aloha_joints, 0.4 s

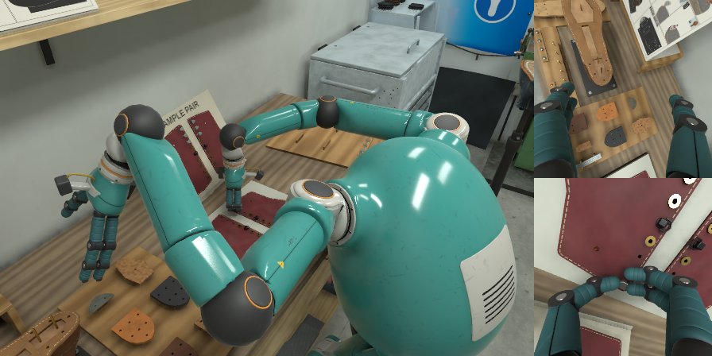R joints 118 8 -75 68 -91 89 126, 440 182 851, 0 0 -100, -75 66 0, 6, tips 0 -12 130, 12 10 130, -12 11 131. L joints 117 146 -62 119 -94 104 -5, 244 625 1129, 20 54 -82, 98 -7 19, 126, tips 0 75 145, 12 -74 147, -12 -74 147. Torso joints 392. Base. Camera -338 676 1611, 64 -50 -58, -62 -79 0
[2.044, 2.556, -1.085, 2.078, -1.639, 1.819, -0.095, 1.00, 0.000, 0.075, 0.145, 0.012, -0.074, 0.147, -0.012, -0.074, 0.147, 2.058, 0.138, -1.308, 1.186, -1.584, 1.555, 2.206, 0.05, 0.000, -0.012, 0.130, 0.012, 0.010, 0.130, -0.012, 0.011, 0.131, 0.392, 0.000, 0.000, 0.000]

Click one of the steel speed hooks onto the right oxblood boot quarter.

[2.044, 2.556, -1.086, 2.078, -1.639, 1.819, -0.095, 1.00, 0.000, 0.075, 0.145, 0.012, -0.074, 0.147, -0.012, -0.074, 0.147, 2.056, 0.130, -1.311, 1.173, -1.587, 1.551, 2.224, 0.07, 0.000, -0.014, 0.130, 0.012, 0.012, 0.130, -0.012, 0.013, 0.131, 0.392, 0.000, 0.000, 0.000]
